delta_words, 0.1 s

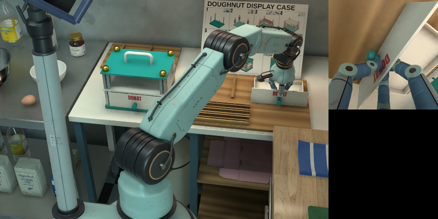R 398 1024 1394, 4 98 18, 19 -19 96, 0, tips 0 -10 145, 5 4 145, -5 4 146. Base. Camera 1088, -2 61 79, 100 3 0

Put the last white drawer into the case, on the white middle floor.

R right 1 up 7 tipaway 1 open 41t500529479i466480464m534479464
